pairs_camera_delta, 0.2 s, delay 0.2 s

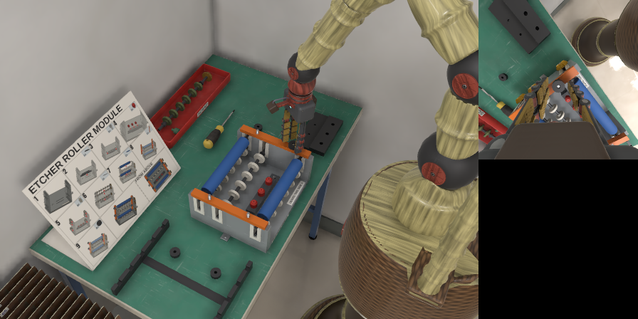R 160 -54 1480, -1 65 76, 41 70 -59, 44. Base. Camera 1232, 0 -65 -76

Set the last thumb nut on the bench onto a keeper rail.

position x=+0 y=-13 z=-16 rotation rx=+0.0 ry=-4.8 rz=-5.6 | base forward=+0 left=+0 turn_left=+0.0
